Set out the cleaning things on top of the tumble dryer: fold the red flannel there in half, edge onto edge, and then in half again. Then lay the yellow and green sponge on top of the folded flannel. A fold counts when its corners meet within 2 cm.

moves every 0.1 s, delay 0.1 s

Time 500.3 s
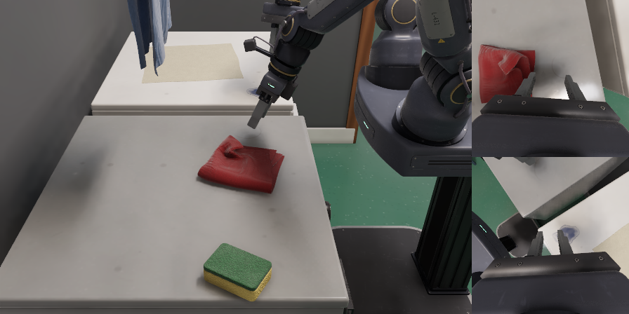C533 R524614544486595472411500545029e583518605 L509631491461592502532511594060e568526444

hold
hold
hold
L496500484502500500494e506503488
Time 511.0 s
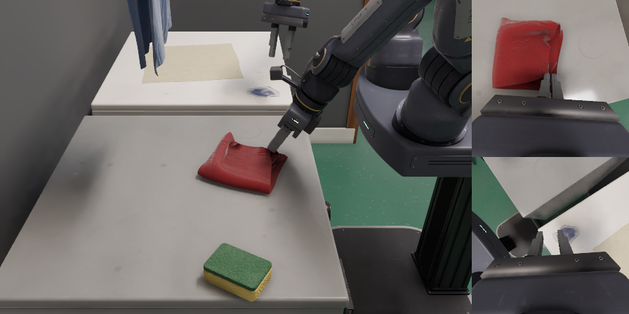C533 R524614544486595472411500545029e583518605 L518638471453588510532506594002e582523437

L505502498
hold
hold
L501500501500500500512
L502500502
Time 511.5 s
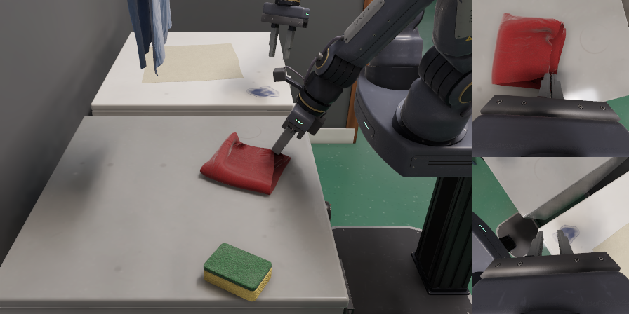C533 R524614544486595472411500545029e583518605 L519639470454588509532507594002e582523437

L503500504500500500522
L503499505
L502498505500500500517
L501494503501500498500
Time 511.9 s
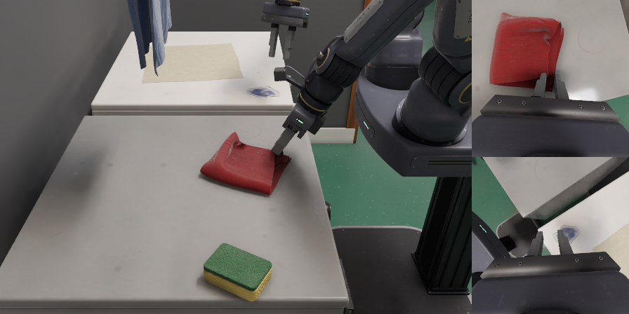C533 R524614544486595472411500545029e583518605 L520639472454588510532507594023e582523437

L500489501501499496500
L495486498501499494500
L493487495502500492500
L494491496502501493500
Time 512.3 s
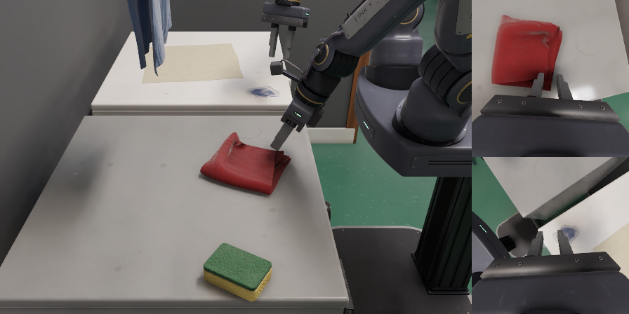C533 R524614544486595472411500545029e583518605 L519635472458590510532504595026e585521439

L499495499
L501498500500500499500
hold
hold
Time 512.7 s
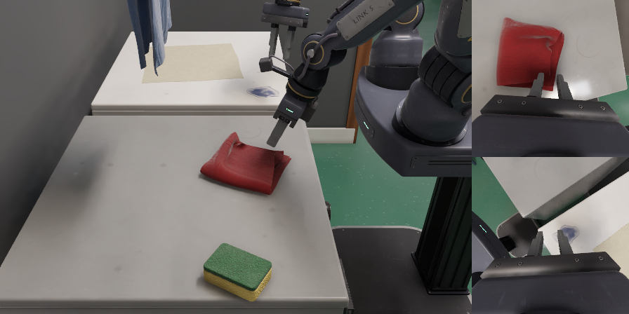C533 R524614544486595472411500545029e583518605 L518633471464593512533500595026e586522436

R496502491498498501500
R490506478495496502497
R483510466492493503500
R480512460491492504500e460518497
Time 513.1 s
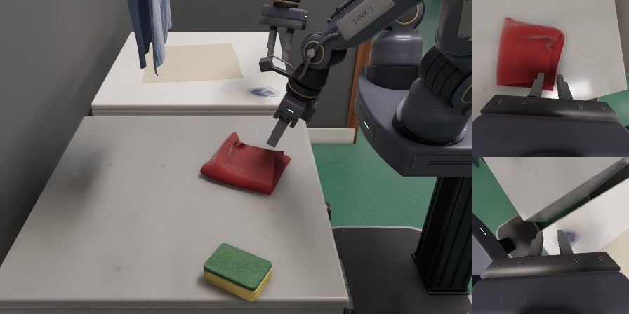C533 R522616540486594469410501543029e579519604 L518633471464593512532500595026e586522436

R479512457490492504500
R478512455489492504500
R478512455489492504500
R478512455489492504500
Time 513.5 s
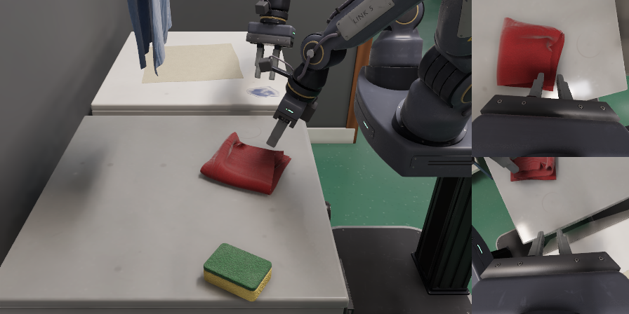C533 R513621522486588454405502532026e562528602 L518633471464593512532500595026e586522436

R479512455489492504500
R480512455489492504500
R482514459492494504500
R485515464496497502500
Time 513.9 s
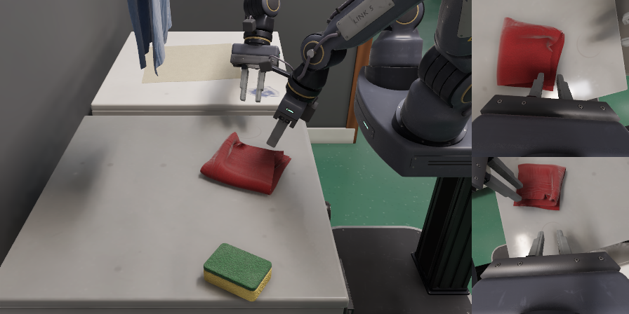C533 R504627503489579440402501520026e545541597 L518633471464593512532500595026e586522436

R488515468
R492513474
R496509483500500501500
R498504493
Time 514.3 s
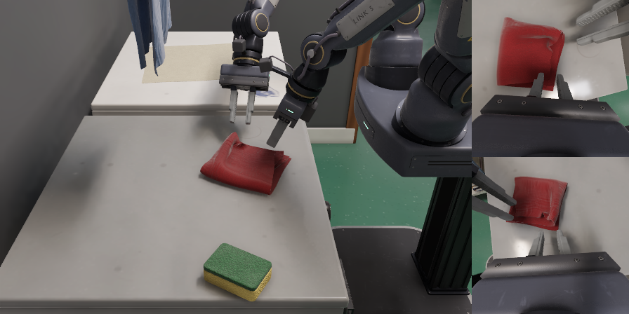C533 R499633489490577437401501517026e537549586 L518633471464593512532500595026e586522436

R500500499
hold
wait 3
R501498501
hold
